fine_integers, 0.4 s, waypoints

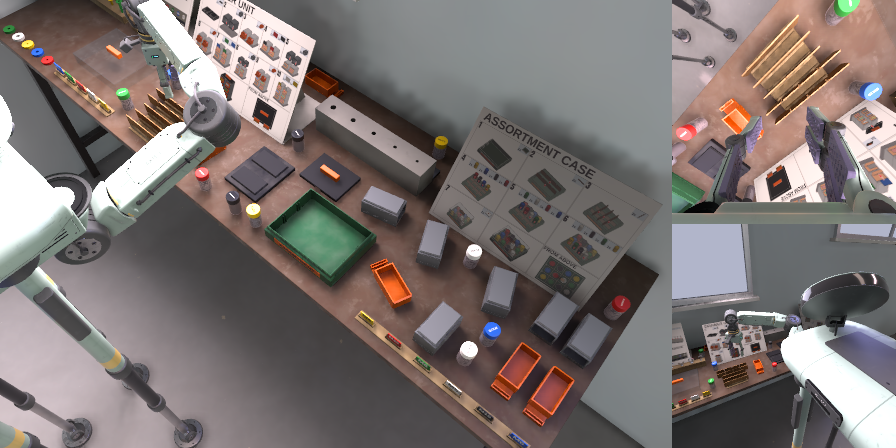R 651 253 162, 0 0 -100, 67 74 -1, 56. Base. Camera 127 -807 1143, 41 37 -83, 67 -74 0
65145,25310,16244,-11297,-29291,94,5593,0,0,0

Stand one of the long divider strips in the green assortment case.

67262,28284,12328,-17998,-25743,-16,1901,-16,-30,2
